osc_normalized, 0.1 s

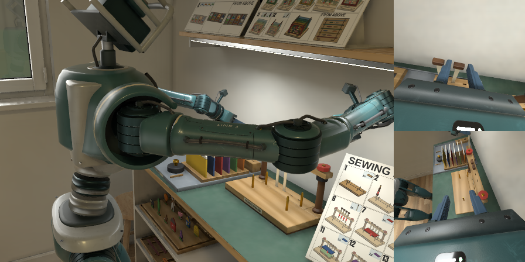R 563 -185 300, -7 79 -60, 99 10 1, 47. L 623 365 179, 87 7 -48, 8 -100 0, 37. Base. Camera -128 -950 615, 37 88 -30, 92 -38 2

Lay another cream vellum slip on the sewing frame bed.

[0.000, 0.000, 0.000, 0.000, 0.000, 0.000, 0.14, 0.000, 0.000, 0.000, 0.000, 0.000, 0.000, 1.00, 0.000, 0.000, 0.000]
